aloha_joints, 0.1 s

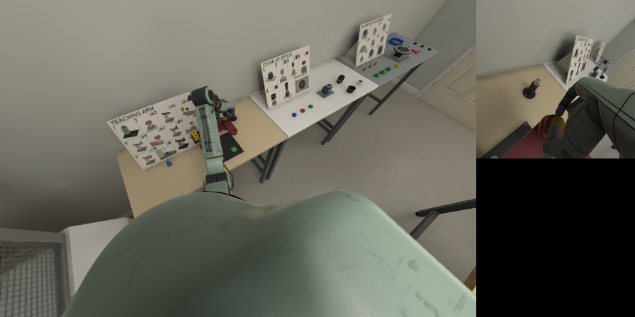R joints 23 31 95 -27 -98 38, 637 -320 189, 1 0 -100, 31 -95 0, 10, tips 24 37 129, 23 78 131, 8 52 77, -13 50 69. Torso joints 726. Base. Head -34 60. Camera 87 -38 829, 41 -28 -87, -56 -83 0
[0.396, 0.536, 1.658, -0.475, -1.712, 0.672, 0.08, 0.024, 0.037, 0.129, 0.023, 0.078, 0.131, 0.008, 0.052, 0.077, -0.013, 0.050, 0.069, 0.726, 0.000, 0.000, 0.000, -0.595, 1.049]

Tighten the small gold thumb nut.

[0.345, 0.614, 1.515, -0.640, -1.851, 1.007, 0.00, 0.024, 0.044, 0.125, 0.025, 0.069, 0.127, 0.008, 0.054, 0.076, -0.014, 0.052, 0.068, 0.726, 0.000, 0.000, 0.000, -0.592, 1.049]
